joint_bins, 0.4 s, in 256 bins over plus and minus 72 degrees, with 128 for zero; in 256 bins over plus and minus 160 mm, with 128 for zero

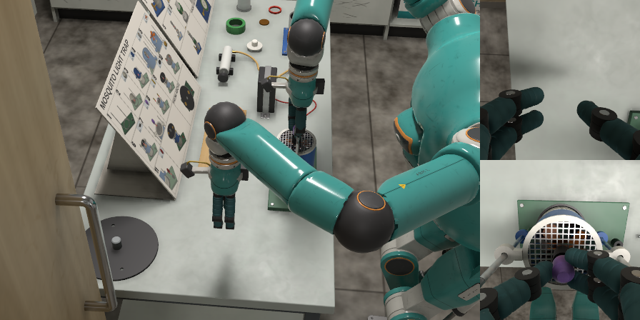R joints 152 39 -108 105 128 -65 166, 401 28 180, 0 0 -100, 7 -100 0, 9, tips 0 -13 144, 12 12 146, -12 13 146. L joints 112 74 -77 95 -78 91 -44, 535 260 153, 0 0 -100, -1 -100 0, 29, tips 0 24 146, 12 -22 147, -12 -22 146. Torso joints 405. Base. Camera 443 1130 1140, 5 -72 -69, -100 -8 1

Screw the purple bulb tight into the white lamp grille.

127 128 129 128 127 127 122 28 128 117 132 128 137 131 128 137 131 128 128 128 128 128 128 128 58 128 128 128 128 128 128 128 128 128 128 128 128 128
